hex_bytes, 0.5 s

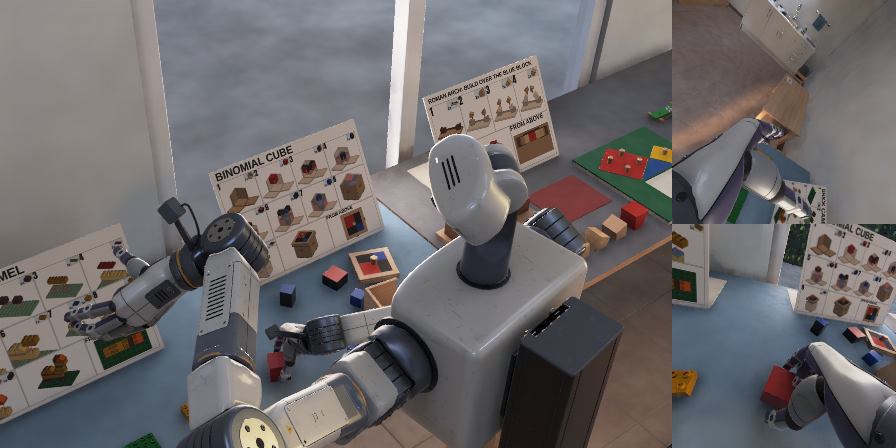R -102 1450 1303, -33 94 -7, -20 0 98, 42, tips 15 6 125, 15 84 126, 6 43 75, -10 40 66, -21 39 60. L -327 870 926, -77 34 54, 43 -35 83, 96, tips 15 12 123, 21 -106 124, 4 -106 125, -13 -107 122, -28 -104 102. Base. Camera 2225, 1 63 78, 100 -1 0

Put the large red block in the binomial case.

800800800800800800AA78008428008017A27FC800800800800800800800800800800800800800800800000800800800800800800800800800800800800800800800800800800
